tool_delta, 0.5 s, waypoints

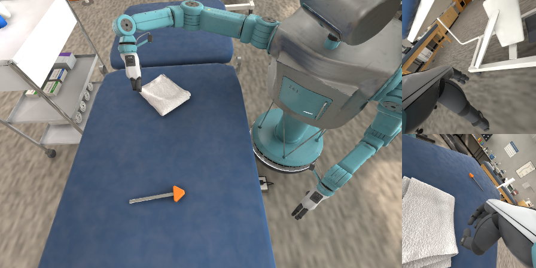R -278 578 595, -8 100 -1, 14 0 -99, 4, tips 17 33 106, 18 61 108, 6 43 74. L 409 957 207, 1 100 1, 68 -1 73, 96, tips 15 12 123, 21 -106 124, 4 -106 125. Camera 1402, -4 85 53, 100 5 0

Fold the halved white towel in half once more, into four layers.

R546426506486505451511t500492501i499507500m500500500
